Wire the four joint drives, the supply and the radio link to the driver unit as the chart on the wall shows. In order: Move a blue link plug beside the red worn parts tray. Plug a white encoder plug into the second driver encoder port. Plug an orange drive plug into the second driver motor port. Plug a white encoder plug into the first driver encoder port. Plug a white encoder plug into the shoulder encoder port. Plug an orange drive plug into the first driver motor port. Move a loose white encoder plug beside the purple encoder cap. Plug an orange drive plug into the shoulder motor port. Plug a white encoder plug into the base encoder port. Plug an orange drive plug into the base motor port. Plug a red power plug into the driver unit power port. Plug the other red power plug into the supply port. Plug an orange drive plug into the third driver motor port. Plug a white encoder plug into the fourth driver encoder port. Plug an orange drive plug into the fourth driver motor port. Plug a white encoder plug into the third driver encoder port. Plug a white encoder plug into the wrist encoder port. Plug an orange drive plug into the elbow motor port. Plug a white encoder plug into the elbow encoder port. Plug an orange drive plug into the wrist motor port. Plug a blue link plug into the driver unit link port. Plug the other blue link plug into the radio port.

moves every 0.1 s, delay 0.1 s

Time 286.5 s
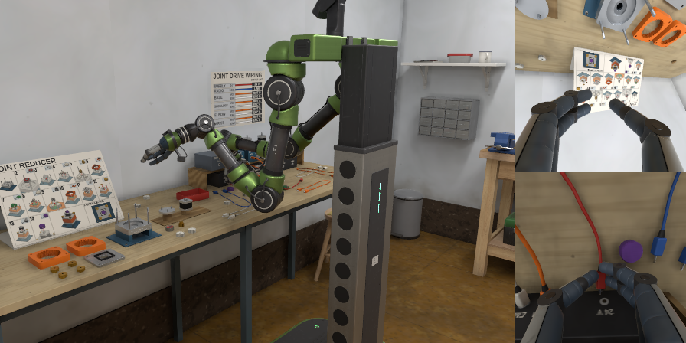C514 R472647807497600502436500423004t500489644i512507645m488513647e540592753 L402587661422560517463477410024t500521646i512480646m488480646e511617646

R505510505m500492497
R503508502t500506498i500496499
R502506500
Rm500493497
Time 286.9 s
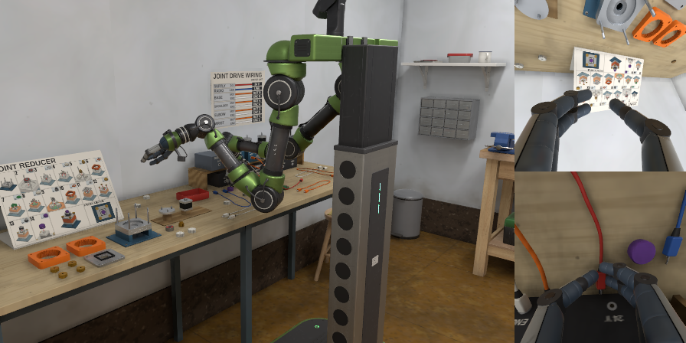C514 R473649809496600503435500424004t500489644i512507645m488513647e541592754 L402587660422560517463477410024t500521646i512480646m488480646e511617646

hold
hold
Rm500494498
hold
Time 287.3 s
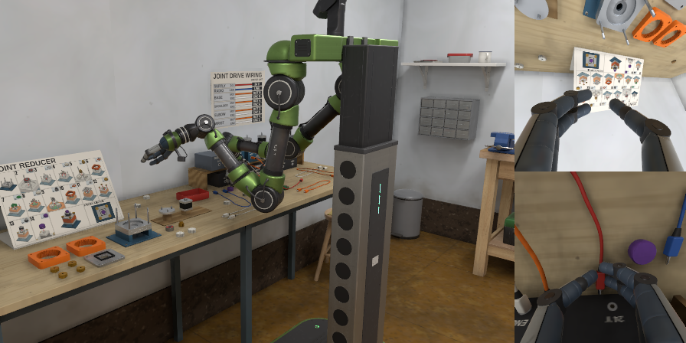C514 R473650809496600503435500424004t500488645i512507645m488512646e541592754 L402587660422560517463477410024t500521646i512480646m488480646e511617646

Rt500505498i500498500m500495499
Rt500500499i500504501m500500499
Rt500493500i500511501m500506500
Rt500492501i500513502m500508501
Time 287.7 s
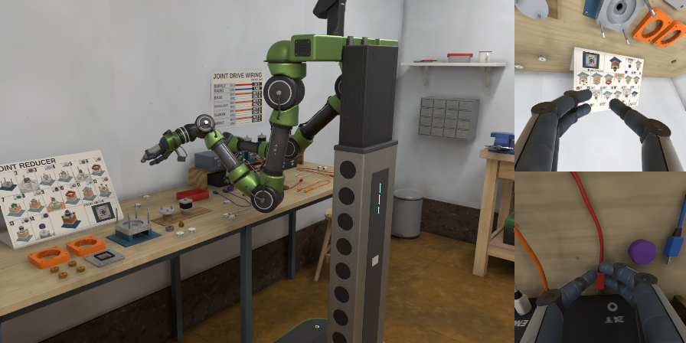C514 R473650809496600503435500424006t500486645i512508645m488512646e541592754 L402587660422560517463477410024t500521646i512480646m488480646e511617646

Rt500492501i500513502m500508501
Rt500492502i500510502
Ri500509501
Rt500495501i500508502
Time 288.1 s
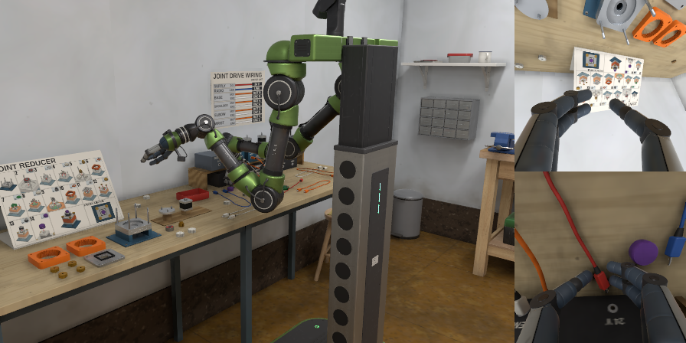C514 R473650809496600503435500424022t500480645i512518646m488520647e541592754 L402587660422560517463477410024t500521646i512480646m488480646e511617646

hold
Rt500496501
Rt500501500i500501501m500498500
Rt500506499i500497500m500495499
Rt500509498i500495499m500493498
hold
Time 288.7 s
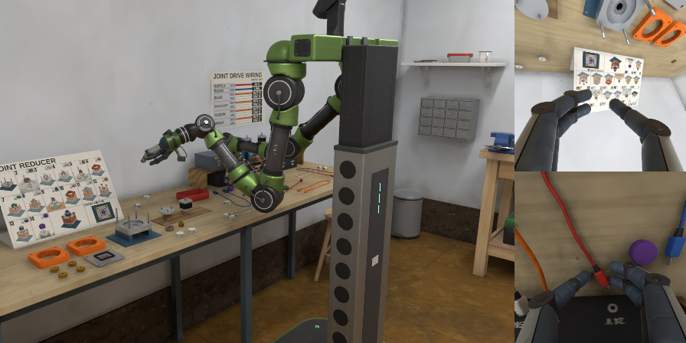C514 R473650809496600503435500424024t500479645i512521646m488519647e541592754 L402587661422560517463477410024t500521646i512480646m488480646e511617646

Rt500502499m500499499
Rt500497501i500501501m500502501
hold
Rt500496501m500503501
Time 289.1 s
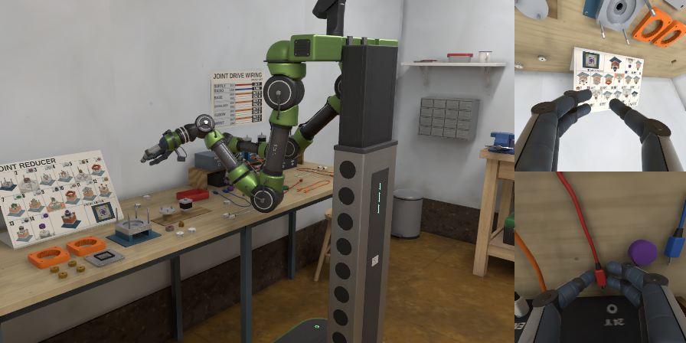C514 R473650809496600503435500424016t500484644i512518645m488516645e541592754 L402587660422560517463477410024t500521646i512480646m488480646e511617646

hold
Rm500502500
hold
hold
